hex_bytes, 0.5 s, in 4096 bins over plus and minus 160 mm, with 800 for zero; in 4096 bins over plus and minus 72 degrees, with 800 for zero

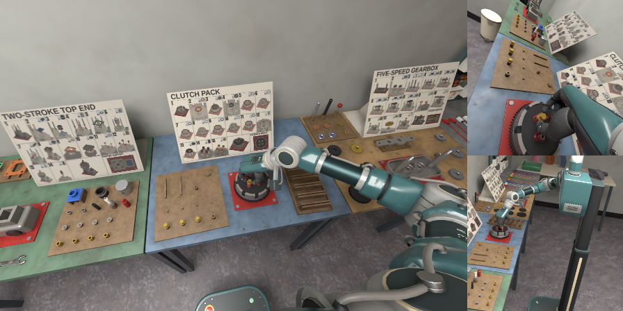R 56 625 356, 2 100 1, -94 2 33, 10, tips 15 30 124, 15 65 126, 6 44 69, -9 41 64, -21 39 57. Base. Head -11 53. Camera 1527, 0 80 60, 100 0 0

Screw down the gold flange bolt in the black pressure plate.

7FE8058037FD8031EBE658008008008008008008017FF81E80180180D7FB7F981E800800800800800
